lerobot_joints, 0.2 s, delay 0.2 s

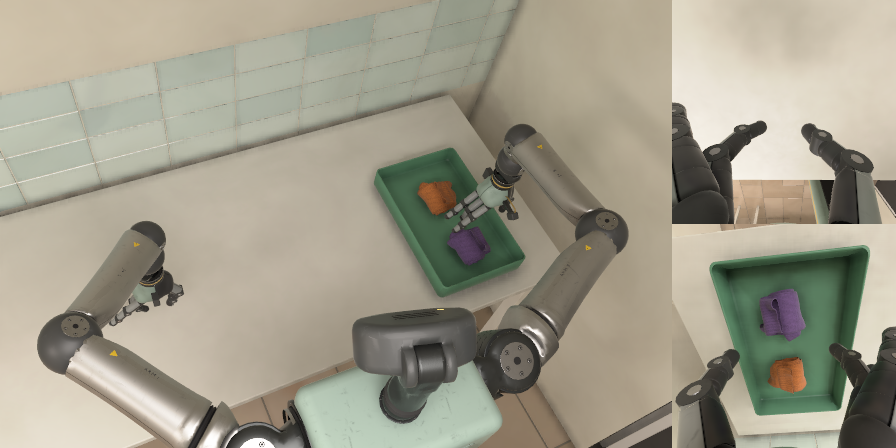R joints 112 68 -120 78 -82 10 8, 508 -554 977, 0 1 -100, -1 100 1, 105, tips 0 -62 145, 23 102 129, 0 60 146, -23 98 133. L joints 105 43 -121 92 -69 9 -135, 564 302 923, 1 1 -100, -6 -100 -1, 40, tips 0 30 145, 23 -102 129, 0 -28 146, -23 -103 129. Torso joints 761. Base. Camera -151 322 2364, 46 -30 -84, -39 -92 11
{"right_j1.pos": 111.8, "right_j2.pos": 67.9, "right_j3.pos": -119.7, "right_j4.pos": 78.0, "right_j5.pos": -82.2, "right_j6.pos": 10.1, "right_j7.pos": 8.1, "right_grip.pos": 83, "right_thumb_x.pos": 0.0, "right_thumb_y.pos": -62.3, "right_thumb_z.pos": 144.7, "right_index_x.pos": 23.0, "right_index_y.pos": 102.5, "right_index_z.pos": 129.0, "right_middle_x.pos": 0.0, "right_middle_y.pos": 60.4, "right_middle_z.pos": 146.4, "right_ring_x.pos": -23.0, "right_ring_y.pos": 98.4, "right_ring_z.pos": 132.8, "left_j1.pos": 104.8, "left_j2.pos": 43.3, "left_j3.pos": -121.1, "left_j4.pos": 92.4, "left_j5.pos": -68.5, "left_j6.pos": 8.9, "left_j7.pos": -135.1, "left_grip.pos": 31, "left_thumb_x.pos": 0.0, "left_thumb_y.pos": 29.6, "left_thumb_z.pos": 144.8, "left_index_x.pos": 23.0, "left_index_y.pos": -102.4, "left_index_z.pos": 129.2, "left_middle_x.pos": 0.0, "left_middle_y.pos": -27.8, "left_middle_z.pos": 146.5, "left_ring_x.pos": -23.0, "left_ring_y.pos": -102.9, "left_ring_z.pos": 128.7, "t1.pos": 761.1, "forward.pos": 0.0, "left.pos": 0.0, "turn_left.pos": 0.0}

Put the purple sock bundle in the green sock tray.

{"right_j1.pos": 111.8, "right_j2.pos": 67.9, "right_j3.pos": -119.6, "right_j4.pos": 78.4, "right_j5.pos": -82.3, "right_j6.pos": 10.0, "right_j7.pos": 8.4, "right_grip.pos": 83, "right_thumb_x.pos": 0.0, "right_thumb_y.pos": -62.4, "right_thumb_z.pos": 144.6, "right_index_x.pos": 23.0, "right_index_y.pos": 102.3, "right_index_z.pos": 129.4, "right_middle_x.pos": 0.0, "right_middle_y.pos": 60.9, "right_middle_z.pos": 146.5, "right_ring_x.pos": -23.0, "right_ring_y.pos": 102.0, "right_ring_z.pos": 129.1, "left_j1.pos": 104.8, "left_j2.pos": 43.3, "left_j3.pos": -121.1, "left_j4.pos": 92.4, "left_j5.pos": -68.5, "left_j6.pos": 8.9, "left_j7.pos": -135.1, "left_grip.pos": 32, "left_thumb_x.pos": 0.0, "left_thumb_y.pos": 30.3, "left_thumb_z.pos": 144.9, "left_index_x.pos": 23.0, "left_index_y.pos": -102.1, "left_index_z.pos": 129.7, "left_middle_x.pos": 0.0, "left_middle_y.pos": -27.7, "left_middle_z.pos": 146.5, "left_ring_x.pos": -23.0, "left_ring_y.pos": -102.2, "left_ring_z.pos": 129.0, "t1.pos": 761.1, "forward.pos": 0.1, "left.pos": 0.2, "turn_left.pos": 0.0}
